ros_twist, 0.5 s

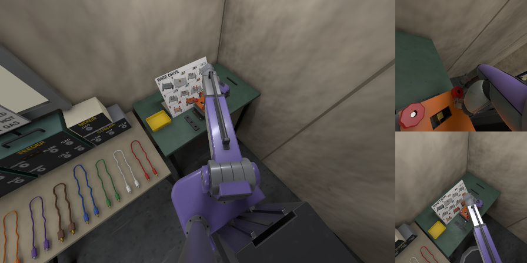R 555 -351 128, -4 -7 -100, -70 -71 8, 19, tips 14 31 122, 24 67 123, 6 64 122, -8 29 64, -17 31 57. Base. Camera 16 139 826, 45 -23 -86, -46 -89 0

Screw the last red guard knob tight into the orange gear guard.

twist: {linear: {x: 0.000, y: -0.001, z: 0.000}, angular: {x: 0.01, y: 0.01, z: -0.24}}
gripper: {position: 0.005}
thumb: {thumb_x: 0.000, thumb_y: 0.000, thumb_z: 0.000}
index: {index_x: 0.000, index_y: 0.000, index_z: 0.000}
middle: {middle_x: 0.000, middle_y: 0.000, middle_z: 0.000}
ring: {ring_x: 0.000, ring_y: 0.000, ring_z: 0.000}
little: {little_x: 0.000, little_y: 0.000, little_z: 0.000}
cmd_vel: {linear: {x: 0.000, y: 0.000}, angular: {z: 0.000}}
